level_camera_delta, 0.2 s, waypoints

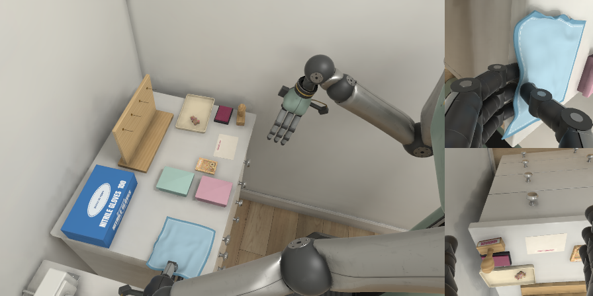R 217 787 682, -24 97 7, -26 0 -97, 126, tips 0 -75 145, 23 74 147, 0 74 147, -23 74 147. L -99 904 240, 16 71 68, 17 -70 69, 0, tips 0 10 147, 23 -4 148, 0 -7 149, -23 -5 146. Camera 1714, 3 81 59, 100 -4 0

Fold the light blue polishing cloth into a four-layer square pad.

R500500500 L503488508495500501500t500495497i500504498m500505498r500503500
